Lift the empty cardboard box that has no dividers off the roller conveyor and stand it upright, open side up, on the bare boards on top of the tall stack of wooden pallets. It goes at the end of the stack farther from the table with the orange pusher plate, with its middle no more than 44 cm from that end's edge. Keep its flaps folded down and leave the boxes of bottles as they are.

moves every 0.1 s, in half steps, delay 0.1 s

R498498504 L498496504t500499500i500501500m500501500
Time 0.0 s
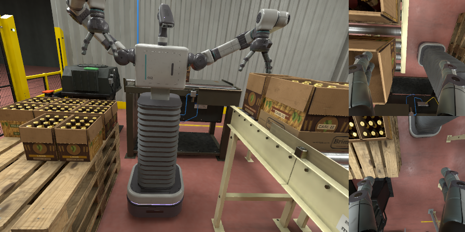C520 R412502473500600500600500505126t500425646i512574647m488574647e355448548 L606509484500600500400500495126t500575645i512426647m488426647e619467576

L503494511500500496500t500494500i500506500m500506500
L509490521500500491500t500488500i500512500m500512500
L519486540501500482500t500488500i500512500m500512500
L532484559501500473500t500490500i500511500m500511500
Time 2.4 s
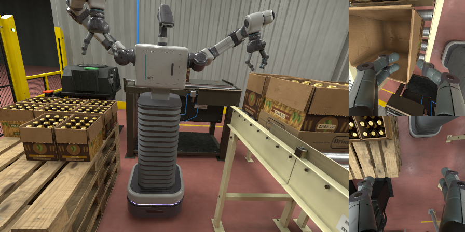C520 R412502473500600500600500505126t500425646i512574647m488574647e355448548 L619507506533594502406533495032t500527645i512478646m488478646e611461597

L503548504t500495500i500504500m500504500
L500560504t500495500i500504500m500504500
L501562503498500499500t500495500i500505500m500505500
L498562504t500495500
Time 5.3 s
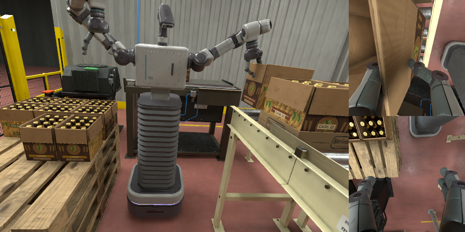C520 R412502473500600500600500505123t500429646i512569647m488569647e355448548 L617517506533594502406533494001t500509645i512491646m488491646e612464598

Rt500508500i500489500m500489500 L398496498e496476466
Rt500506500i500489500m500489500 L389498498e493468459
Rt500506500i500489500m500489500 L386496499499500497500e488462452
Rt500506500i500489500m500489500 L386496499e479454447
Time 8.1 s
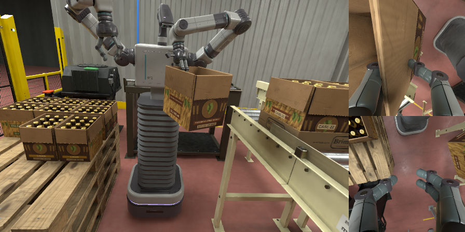C520 R428506465510600500599490495036t500473645i512526646m488526646e361448535 L513527488517594472455533583001t500509645i512491646m488491646e590448529

R565512470498512487500e517512448 L474514481497538501500
R565514470498514487500e521512450 L473516478498538499500
R566514468498514487500e519516449 L474518477498538499500
R565514470499512486500e522518448 L477520476498540499500
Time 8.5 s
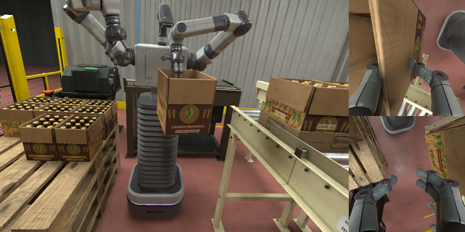C520 R443510457520598498597480485036t500473645i512526646m488526646e365450525 L506531482507594468482533593001t500509645i512491646m488492646e589451524

R563512469499512486500e525512454 L478516474497540501500
R558512473500510488500 L478518474499538502500
R549508477499510490500 L480516478499536502500
R542506482499508490500e516512470 L483514481497532501500
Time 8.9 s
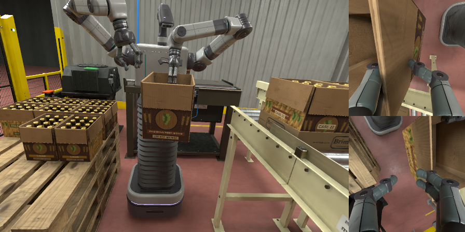C520 R456513450528596496593472476036t500473645i512526646m488526646e370452516 L500536476498595468509532594001t500509645i512492646m488492646e589456518

R532504488499506493500e509520471 L486510483497526501500
R520504493500504496500e504518477 L490506490497518501500
R509502496499502497500e502510488
Re501504494 L499496502496502503500
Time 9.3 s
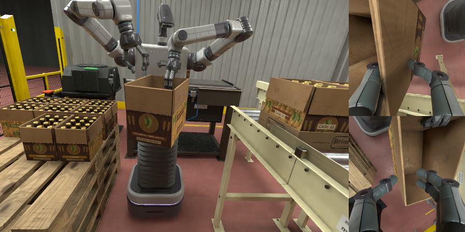C520 R463515447532595495591468472036t500473645i512526646m488526646e373454511 L497539472492595469526532591001t500509645i512492646m488491646e590460515

L500496504496500503500
L501496503
hold
hold
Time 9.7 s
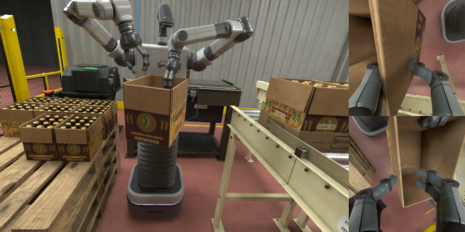C520 R464515446533594495590467472036t500473645i512526646m488526646e372455511 L497539472490594468528533590001t500509645i512492646m488491646e590460515

R501496503 L502498501
R500494504 L504498502
hold
hold
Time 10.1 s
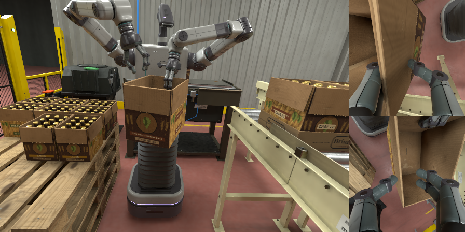C520 R464515446533594495590467472036t500473645i512526646m488526646e372455511 L497540471490594468528533590001t500509645i512492646m488492646e590460515

hold
hold
R501510507t500505500i500495500m500495500
R500524509
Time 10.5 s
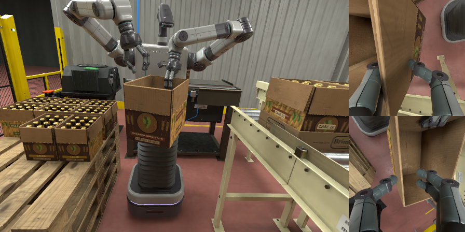C520 R464515447533594495590467472036t500473645i512526646m488526646e372455511 L497540472490594468528533590001t500509645i512492646m488492646e590460515

R499542511t500505500
R500552509501502498500t500505500i500495500m500495500
R501560507t500505500i500495500m500495500e496524482
R498564504t500505500
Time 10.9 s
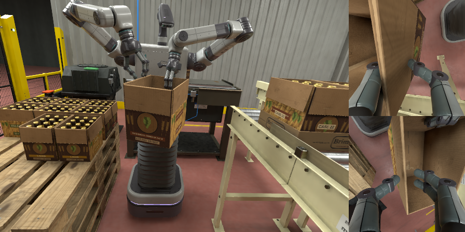C520 R464523448533594495590467471025t500478645i512521646m488521646e371456510 L497540472490594468528533590001t500509645i512492646m488492646e590460515

R501564503t500505500i500495500m500495500
R501558503t500505500i500495500m500495500
R501546503t500505500
R500532504t500505500i500495500m500495500
